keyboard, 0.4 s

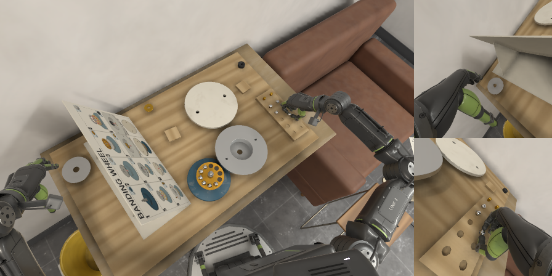R 413 880 512, 0 100 1, -73 -1 68, 5, tips 18 31 106, 19 59 108, 7 43 74, -10 40 66, -21 39 59. L -361 685 148, 1 100 0, 22 0 -98, 96, tips 15 12 123, 21 -106 124, 4 -106 125, -13 -107 122, -28 -104 102. Base. Camera 904, 7 91 41, 100 -8 0

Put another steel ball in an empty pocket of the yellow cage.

R> x5 thumb 1 14 -6 index 1 -9 -7 middle 0 0 -2 ring 0 0 -3 little 0 0 -3
